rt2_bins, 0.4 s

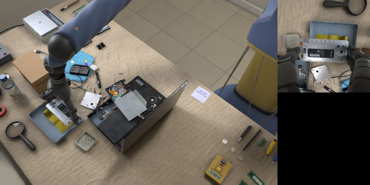R 1049 -533 93, 20 2 -98, 5 -100 -1, 147, tips 0 -87 177, 15 83 178, -15 83 179. Camera 1180 72 1009, -39 -39 -83, -71 70 0

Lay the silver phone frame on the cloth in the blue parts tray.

0 149 101 108 127 126 127 33 128 128 128 128 128 128 128 128 128
